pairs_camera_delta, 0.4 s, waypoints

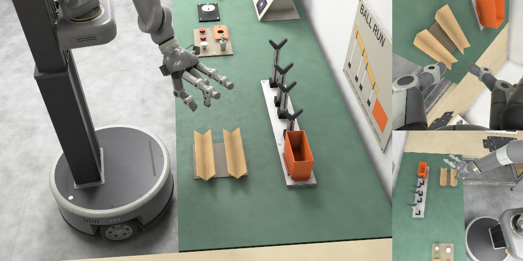R 8 -87 1327, 47 86 21, 59 -13 -80, 44, tips 0 -35 175, 30 124 157, 0 32 178, -30 125 157. Camera 1068, -5 -71 -70

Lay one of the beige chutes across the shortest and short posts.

position x=-49 y=+83 z=+37 rotation rx=-15.2 ry=-10.8 rz=-17.7 grip=+1 thumb thumb_x=+0 thumb_y=-1 thumb_z=+0 index index_x=+0 index_y=+0 index_z=+1 middle middle_x=+0 middle_y=+0 middle_z=+0 ring ring_x=+0 ring_y=+0 ring_z=+0
